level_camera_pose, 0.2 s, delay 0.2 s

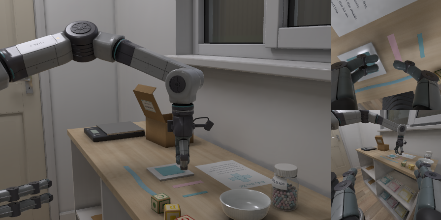R -263 236 572, 36 7 93, 93 -7 -35, 126, tips 0 -75 146, 12 74 147, -12 74 147. L 45 346 985, 0 100 0, 0 0 -100, 29, tips 0 24 129, 12 -22 131, -12 -22 131. Camera 388, 0 19 98, 100 1 0
R434559393536507593593493465126t500500500i500500500m500500500 L511587496500600500500500400029t500500500i500500500m500500500

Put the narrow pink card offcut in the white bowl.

L513588492499600500528500404029i500501500
